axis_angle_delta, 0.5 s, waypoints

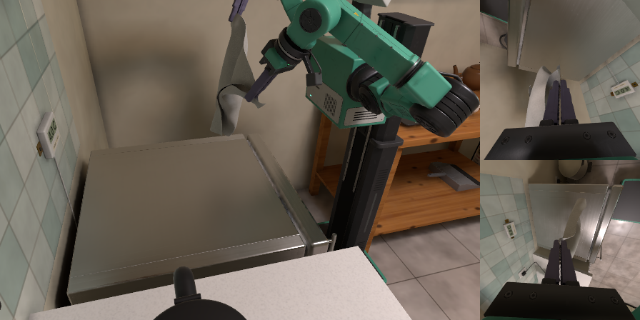R 419 -5 414, 41 17 -90, -91 6 -40, 2. L 433 216 292, 36 -45 -82, 84 55 7, 2. Camera 658 911 598, -23 -80 -55, -96 26 2

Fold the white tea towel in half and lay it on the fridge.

right position: -0.2 0.7 1.6; rotation: 0.10 -0.99 -0.14 3.6; gripper: 0.0
left position: 0.0 -1.2 -1.8; rotation: -0.52 0.46 0.72 21.8; gripper: 0.1
